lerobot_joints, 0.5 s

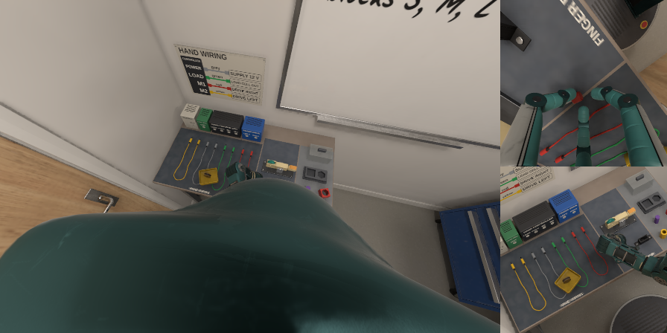R joints -29 -2 91 -40 -96 -79, 354 69 33, 2 0 -100, -28 96 -1, 28, tips 0 -22 152, 19 11 153, -19 11 153. Torso joints 811. Camera 88 15 883, 41 11 -91, 25 -97 0
{"j1.pos": -28.9, "j2.pos": -1.9, "j3.pos": 90.8, "j4.pos": -40.0, "j5.pos": -96.5, "j6.pos": -78.9, "grip.pos": 19, "thumb_x.pos": 0.0, "thumb_y.pos": -22.4, "thumb_z.pos": 152.0, "index_x.pos": 19.4, "index_y.pos": 11.2, "index_z.pos": 152.9, "middle_x.pos": -19.2, "middle_y.pos": 11.1, "middle_z.pos": 152.5, "t1.pos": 810.9}

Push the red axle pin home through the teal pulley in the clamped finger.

{"j1.pos": -28.8, "j2.pos": -1.4, "j3.pos": 86.3, "j4.pos": -39.8, "j5.pos": -93.4, "j6.pos": -76.5, "grip.pos": 19, "thumb_x.pos": 0.0, "thumb_y.pos": -22.5, "thumb_z.pos": 152.0, "index_x.pos": 19.3, "index_y.pos": 11.2, "index_z.pos": 152.9, "middle_x.pos": -19.1, "middle_y.pos": 11.5, "middle_z.pos": 152.6, "t1.pos": 810.9}
